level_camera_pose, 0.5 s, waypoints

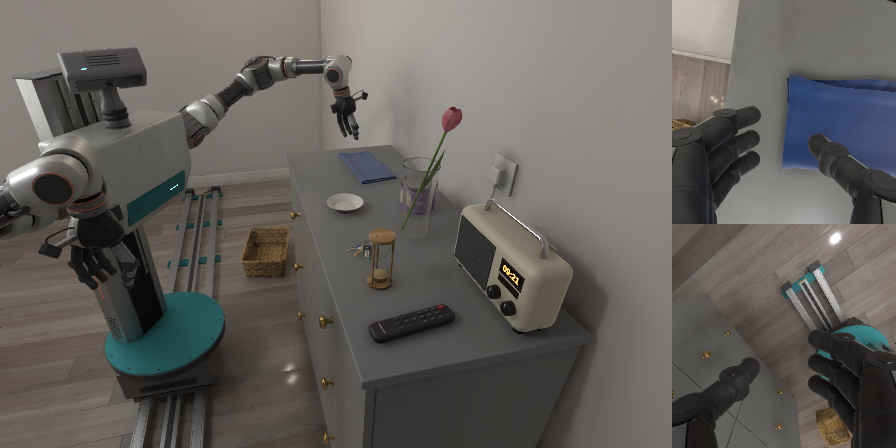R -427 470 594, 1 100 0, -96 1 29, 42, tips 0 -31 145, 23 29 147, 0 29 147, -23 29 146. L 63 465 1468, 27 96 9, 32 0 -95, 42, tips 0 31 145, 23 -29 146, 0 -29 146, -23 -29 146. Base. Camera 1375, 0 51 86, 100 0 0
R393618399501600500404501529042t500500500i500500500m500500500r500500500 L516616617527596509532500405042t500500500i500500500m500500500r500500500 B500500500

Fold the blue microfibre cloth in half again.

R393618399501600500404500529042r500501500 L520630610501600501530500405042r500499500
